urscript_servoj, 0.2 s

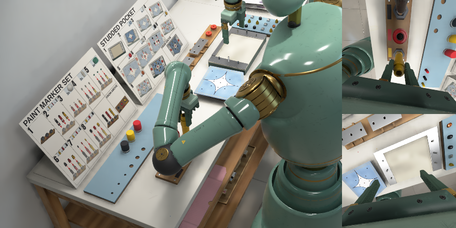R joints 103 54 -90 115 126 -110 96, 466 -242 144, 0 0 -100, 0 -100 0, 110. L joints 60 55 -46 135 136 -144 -147, 375 243 120, -1 0 -100, 100 -5 -1, 28. Torso joints 250. Base. Camera -441 1212 1379, 48 -54 -69, -81 -58 -11
servoj([1.7892, 0.9469, -1.5773, 2.0029, 2.1990, -1.9167, 1.6734]) # right
rq_move(0) # right
servoj([1.0424, 0.9590, -0.8102, 2.3539, 2.3721, -2.5168, -2.5596]) # left
rq_move(190) # left
set_torso([0.250])
set_base([0.000, 0.000, 0.0000])

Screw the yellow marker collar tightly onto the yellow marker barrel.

servoj([1.0405, 0.9599, -0.8087, 2.3549, 2.3707, -2.5162, -2.5604]) # left
rq_move(200) # left
set_base([0.000, 0.000, -0.0001])
